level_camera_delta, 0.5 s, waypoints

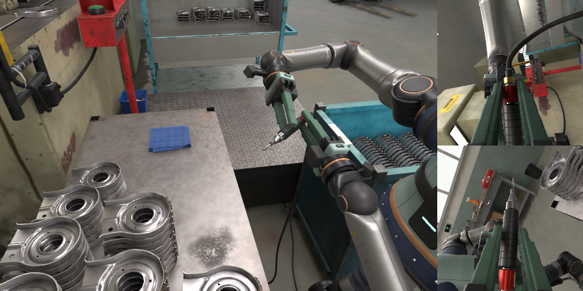R 155 357 567, 4 27 -96, -36 90 24, 22. L 199 364 603, -23 -17 96, -21 97 13, 20. Camera 1456, 0 59 81, 100 0 0

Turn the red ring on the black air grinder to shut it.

R500499500492499491478 L499502500529502533480
